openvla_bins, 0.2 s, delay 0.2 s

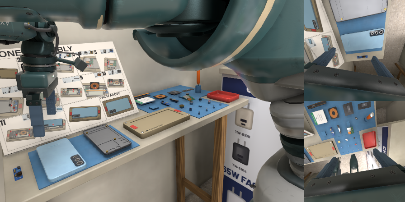R 195 -221 733, 6 95 31, 80 -24 55, 110. L -255 44 470, -8 94 32, 25 33 -91, 110. Base. Camera 271, -6 -95 -31

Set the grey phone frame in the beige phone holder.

128 128 128 128 128 128 255 134 130 128 128 109 113 255 128 128 128
